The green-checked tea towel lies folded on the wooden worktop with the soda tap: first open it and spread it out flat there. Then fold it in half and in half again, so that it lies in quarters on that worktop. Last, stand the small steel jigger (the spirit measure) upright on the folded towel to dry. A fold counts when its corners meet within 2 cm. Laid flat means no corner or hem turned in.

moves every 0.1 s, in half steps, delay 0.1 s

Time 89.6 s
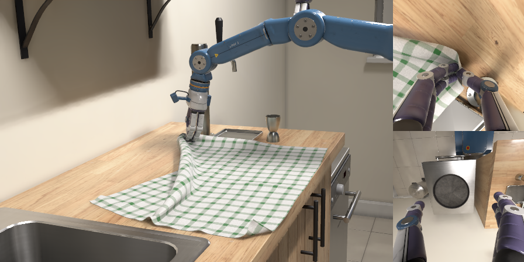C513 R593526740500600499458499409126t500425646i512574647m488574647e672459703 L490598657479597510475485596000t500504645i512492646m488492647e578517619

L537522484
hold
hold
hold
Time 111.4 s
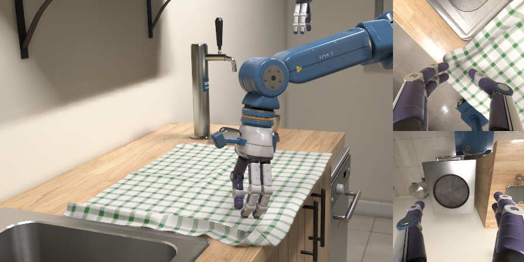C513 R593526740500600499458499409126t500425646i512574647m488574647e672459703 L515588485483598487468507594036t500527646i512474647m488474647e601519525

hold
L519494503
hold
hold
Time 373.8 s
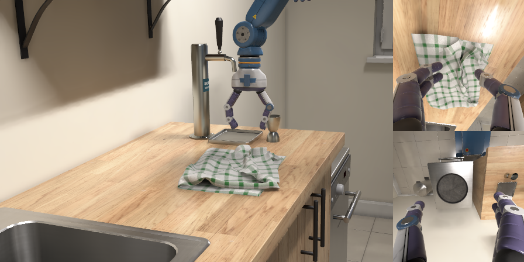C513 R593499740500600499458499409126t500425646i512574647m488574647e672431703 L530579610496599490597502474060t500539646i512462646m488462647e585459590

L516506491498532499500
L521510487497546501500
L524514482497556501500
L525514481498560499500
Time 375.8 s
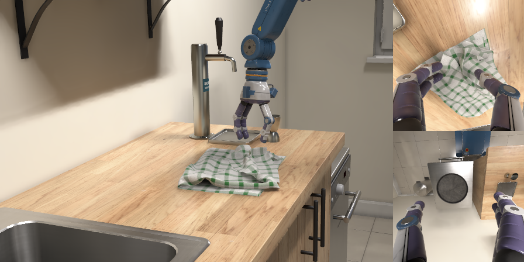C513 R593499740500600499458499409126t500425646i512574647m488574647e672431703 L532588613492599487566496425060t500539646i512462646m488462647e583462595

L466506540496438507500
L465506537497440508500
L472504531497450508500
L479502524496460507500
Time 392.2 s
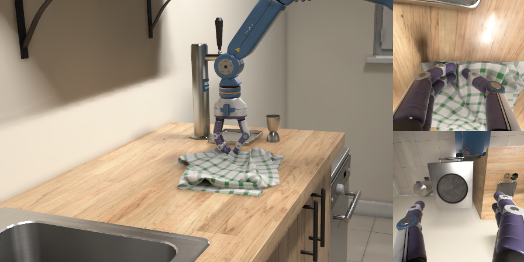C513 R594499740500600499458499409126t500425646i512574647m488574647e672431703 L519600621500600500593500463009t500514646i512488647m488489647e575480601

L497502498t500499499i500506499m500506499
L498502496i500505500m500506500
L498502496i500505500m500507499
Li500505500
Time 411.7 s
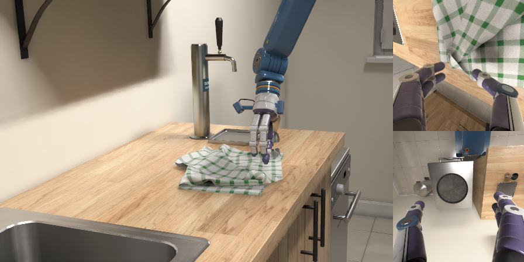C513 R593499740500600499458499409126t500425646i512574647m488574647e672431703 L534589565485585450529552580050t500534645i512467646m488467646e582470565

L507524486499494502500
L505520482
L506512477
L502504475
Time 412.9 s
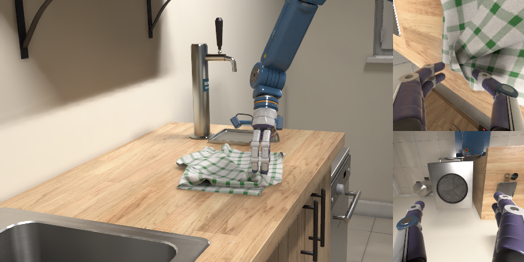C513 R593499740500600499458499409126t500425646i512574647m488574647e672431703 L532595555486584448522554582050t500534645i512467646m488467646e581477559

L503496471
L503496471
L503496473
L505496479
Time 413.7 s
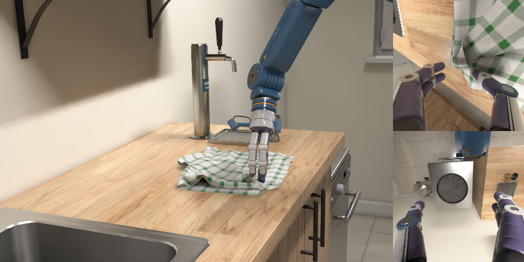C513 R593499740500600499458499409126t500425646i512574647m488574647e672431703 L530595549486584448522554582050t500534645i512467646m488467646e583479553

hold
L509498490507498497500
L509498487513498495500
L508498484521500495500
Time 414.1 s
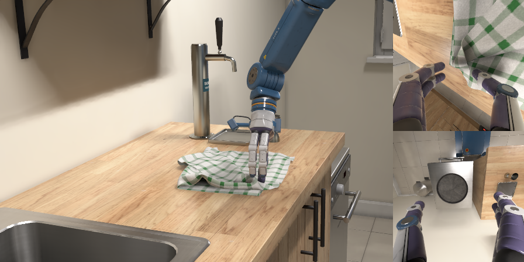C513 R593499740500600499458499409126t500425646i512574647m488574647e672431703 L530595549488586451522551583050t500534645i512467646m488467646e583479552

L510500485523500494500
L510498485522498493500
L510498485516498494500
L511496488509500497500
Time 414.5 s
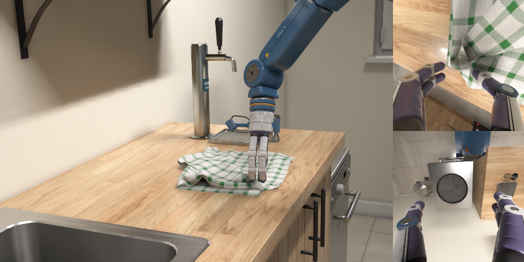C513 R593499740500600499458499409126t500425646i512574647m488574647e672431703 L530596548491593465524536590050t500534645i512467646m488467646e588481542

L511494491
hold
hold
hold
L509494487499498497500
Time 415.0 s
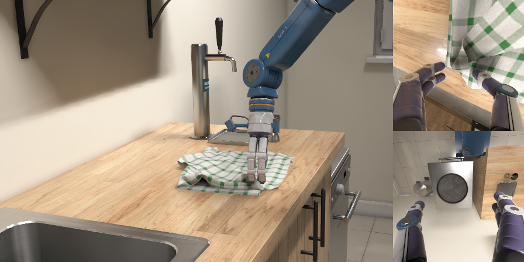C513 R593499740500600499458499409126t500425646i512574647m488574647e672431703 L529597548492594468524533591050t500534645i512467646m488467646e590482540

L504492483
L500490483500496500500
L497490479500494500500
L501488477500492500500
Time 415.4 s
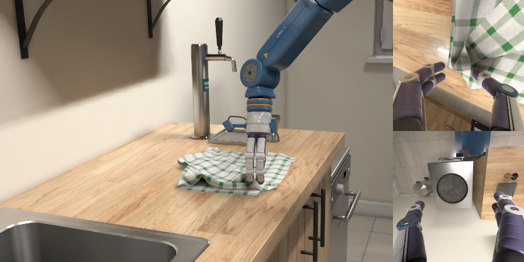C513 R593499740500600499458499409126t500425646i512574647m488574647e672431703 L528596546492594468523533591050t500534645i512467646m488467646e589482540

L506488473498492499500
L511488469498488499500
L514486468500486500500
L517486468500486500500
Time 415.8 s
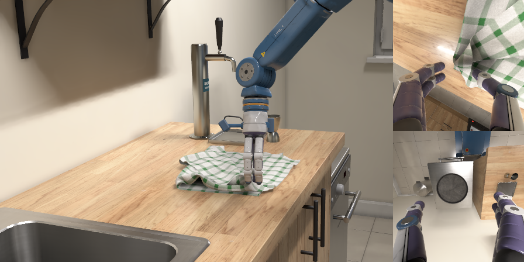C513 R593499740500600499458499409126t500425646i512574647m488574647e672431703 L526595542495594467517533593050t500534645i512467646m488467646e589483540

L520488467498488499500
L522490467498488499500
L524492468498488499500
L526492469498488499500
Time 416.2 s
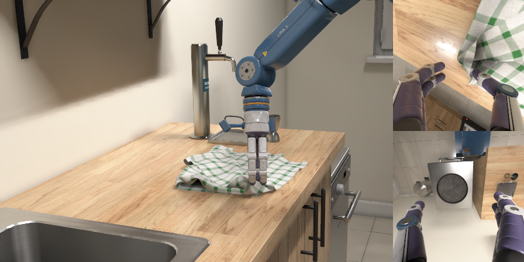C513 R593499740500600499458499409126t500425646i512574647m488574647e672431703 L528594538497594467509533594050t500534645i512467646m488467646e592485536

L528492469498488499500
L530494467498488499500
L530496467499490497500
L528496469499490497500
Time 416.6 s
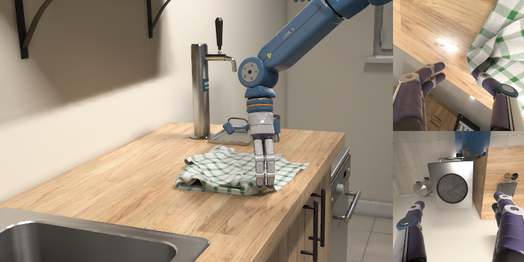C513 R593499740500600499458499409126t500425646i512574647m488574647e672431703 L530594533500594467501533594050t500534645i512467646m488467646e595488531

L527496470500492500500
L528496473500492500500
L528496476498494499500
L522492481
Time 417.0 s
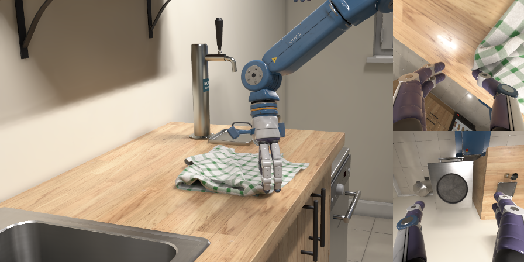C513 R593499740500600499458499409126t500425646i512574647m488574647e672431703 L533595529502594467496533594050t500534645i512467646m488467646e598491527

hold
hold
hold
L520480492501500496500t500489500i500511500m500511500
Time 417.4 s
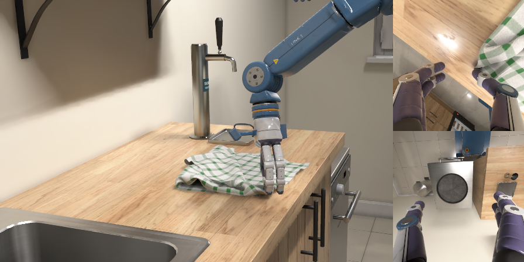C513 R593499740500600499458499409126t500425646i512574647m488574647e672431703 L533596528503594466495534594050t500534645i512467646m488467646e599492526

L521466495498500492500t500494499i500504499m500504499
L517452500499506487500t500497500i500503500m500503500
L513442506500512483500t500495500i500504500m500505500
L507440519503522481500t500496501i500504501m500504501
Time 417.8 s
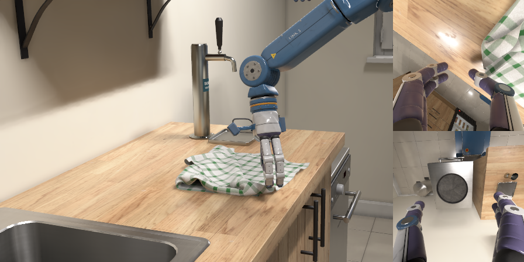C513 R593499740500600499458499409126t500425646i512574647m488574647e672431703 L533591528506594466498534594039t500528645i512472646m488472646e598490527

L504444534506532480500m500504500
L503458550511546481500t500497499i500502499m500502499
L501474563512554482500t500488496i500509497m500509497
L501482570514558483500t500496499i500503500m500503500
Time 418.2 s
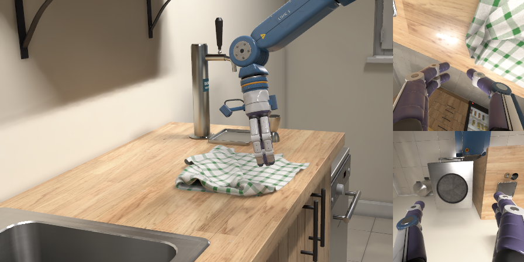C513 R593499740500600499458499409126t500425646i512574647m488574647e672431703 L531581537511594468525529592031t500524646i512476647m488477646e595481534

L500486575517560482500t500493498i500505499m500505499
L499488577517562485500t500506502i500497502m500497502
L499490577518564488500m500497501
L505494578517564490500i500497501
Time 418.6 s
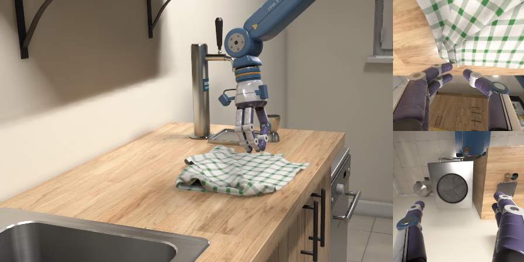C513 R593499740500600499458499409126t500425646i512574647m488574647e672431703 L529579554509596473566515574019t500517644i512481645m488481645e589473546

L510498579516564491500
L513504581516564494500
L513506581518566495500
L513506581517566497500
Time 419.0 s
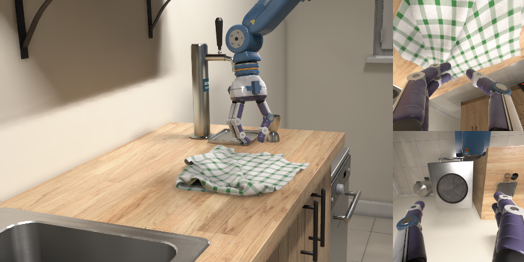C513 R593499740500600499458499409126t500425646i512574647m488574647e672431703 L528579573504598480593504537028t500523645i512478647m488478646e586467557

L514504579517564497500
L513506581517564497500
L511506580517564497500
L510504567514556497500
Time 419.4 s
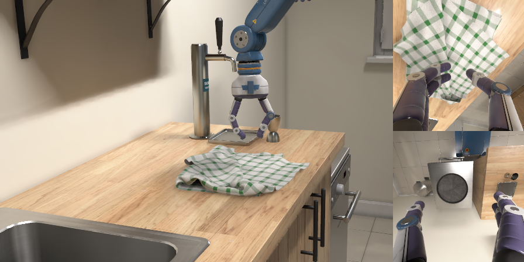C513 R593499740500600499458499409126t500425646i512574647m488574647e672431703 L530581592500600491599499490028t500523645i512478647m488478646e585463570

L507504553511544498500
L507502526508524498500
L504498505
hold
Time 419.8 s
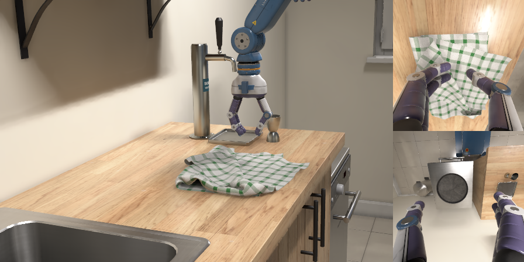C513 R593499740500600499458499409126t500425646i512574647m488574647e672431703 L530582604500600498591499458028t500523645i512478647m488478646e583462579

hold
hold
hold
L493510507t500504500i500496500m500496500
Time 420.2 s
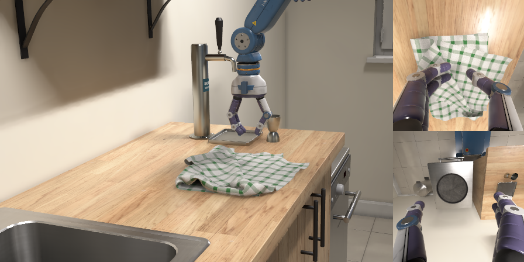C513 R593499740500600499458499409126t500425646i512574647m488574647e672431703 L530582604500600499591500458028t500523645i512478647m488478646e583462579

L480526523501498503500
L469538535501496503500
L466542540502496504500
L472542534502496504500
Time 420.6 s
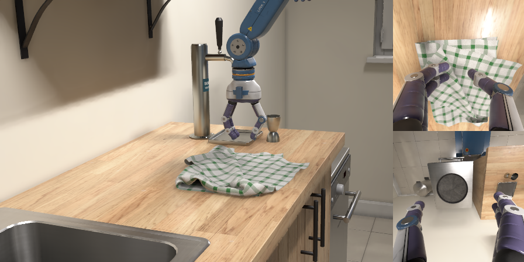C513 R593499740500600499458499409126t500425646i512574647m488574647e672431703 L526587609499600500591500459035t500526645i512475647m488475646e580467587

L483538522
L494532506
L501528498
L504522493
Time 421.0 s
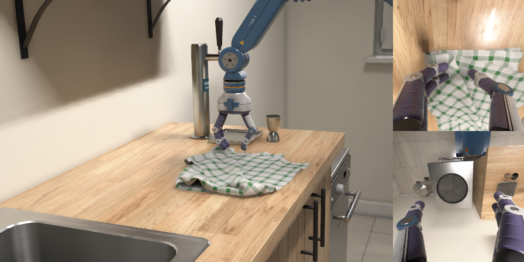C513 R593499740500600499458499409126t500425646i512574647m488574647e672431703 L521596615498600500592502461036t500527645i512474647m488474646e577475595

L504518493
L503510495
hold
hold
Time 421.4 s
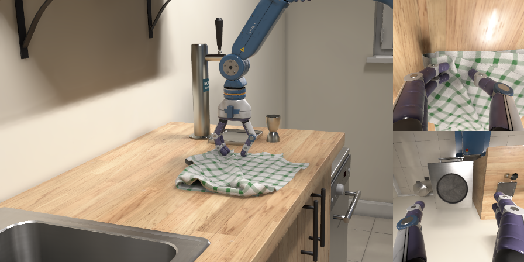C513 R594499740500600499458499409126t500425646i512574647m488574647e672431703 L521600615498600501592503461035t500527645i512475646m488475646e575477596

Li500498501m500499501
Lm500498501
L504502493501498503500
L504502493501498506500i500497501
L504502493
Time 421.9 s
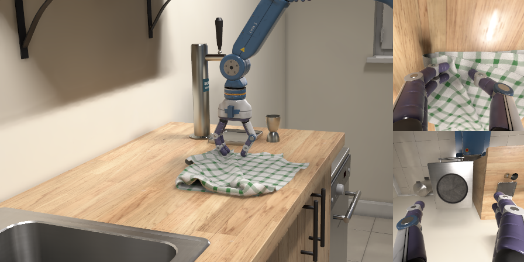C513 R594499740500600499458499409126t500425646i512574647m488574647e672431703 L521600615496600502592504461035t500527645i512475646m488475646e576477595

L504502493499500502500
Lm500498501
hold
Lt500496500i500504500m500504500
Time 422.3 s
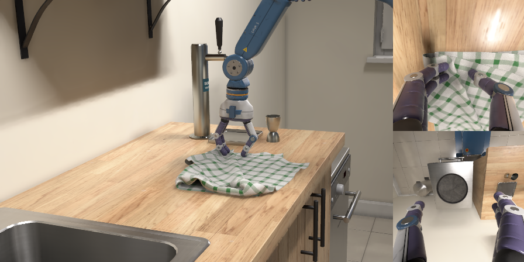C513 R594499740500600499458499409126t500425646i512574647m488574647e672431703 L521600615494600502592506461035t500527645i512474647m488474647e576476595

L501502496m500505500
L499502494t500496500i500505500m500505500
L499502494499500502500t500496500i500505500m500505500
L498502496t500496500i500504500m500505500
L498500496501500503500t500496500i500504500m500505500
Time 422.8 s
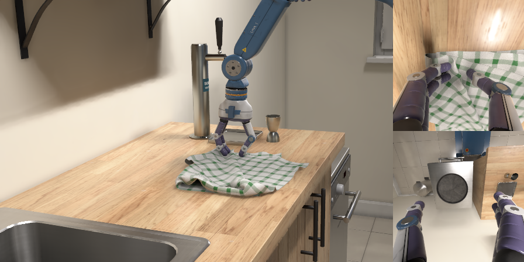C513 R594499740500600499458499409126t500425646i512574647m488574647e672431703 L520600616494600502592507461027t500523645i512479646m488479647e576477595

L498502496t500496500i500504500m500506500
L498502496t500495500i500504500m500505500
L498500496499498502500i500504500m500506500
L498502496t500495500i500504501m500506500
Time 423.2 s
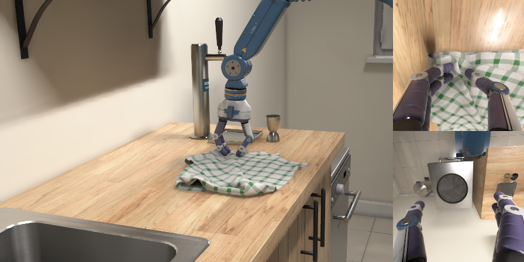C513 R594499740500600499458499409126t500425646i512574647m488574647e672431703 L519600616493600503592508461019t500520646i512484646m488483647e576477595

L497502498t500494500i500504501m500506500
L497502498500500500500t500499499i500505500m500506499
L495504497t500499499i500506499m500507499
L496504495i500506499m500507499
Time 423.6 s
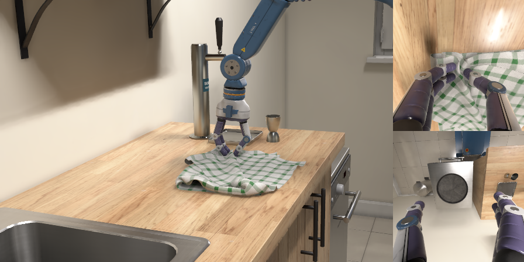C513 R594499740500600499458499409126t500425646i512574647m488574647e672431703 L518599617492600503592509461013t500518646i512488647m488488647e575477596

L498504496i500505500
L498504496t500498499i500504500m500506499
Li500505500m500506500
Lt500498499i500505500
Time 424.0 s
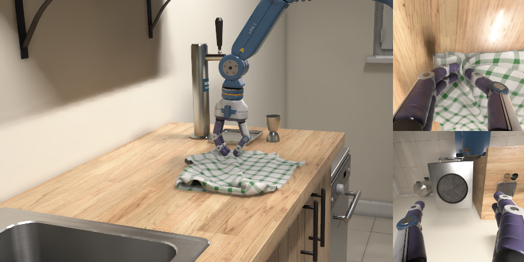C513 R594499740500600499458499409126t500425646i512574647m488574647e672431703 L517599617492600504592509461011t500521646i512493647m488493647e575478596

Li500505500m500506500
Lt500493498i500504498m500504498
Lt500483494i500510494m500511494
Lt500475490i500516491m500517491
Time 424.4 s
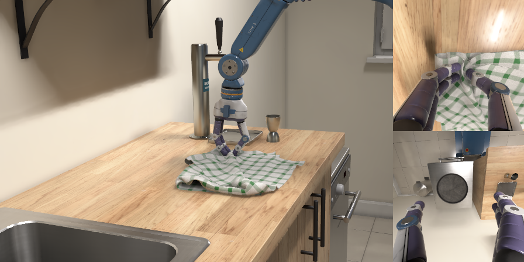C513 R594499740500600499458499409126t500425646i512574647m488574647e672431703 L516599617492600504592509461009t500522646i512497647m488496647e575478596

Lt500476489i500516491m500517490
hold
Lm500516492
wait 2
L506502494
L505498496
L502492497
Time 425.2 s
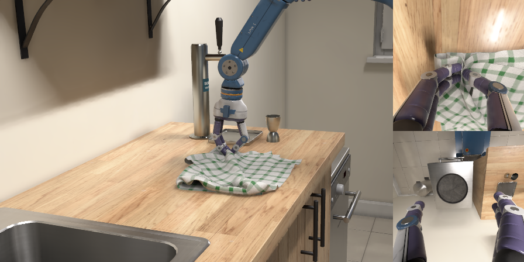C513 R594499740500600499458499409126t500425646i512574647m488574647e672431703 L516599617492600504592509461000t500516644i512498645m488499646e575478596

L501488498
L500486500
L501486498
hold
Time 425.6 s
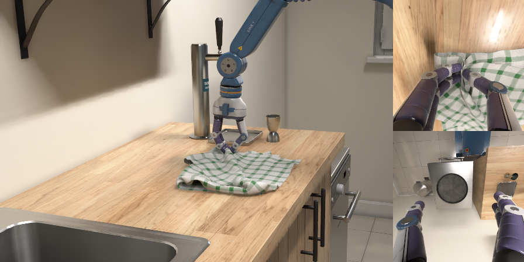C513 R593499740500600499458499409126t500425646i512574647m488574647e672431703 L516598618492600503592508461000t500516644i512498645m488499645e576477596

L503494495
hold
hold
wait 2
L507502493
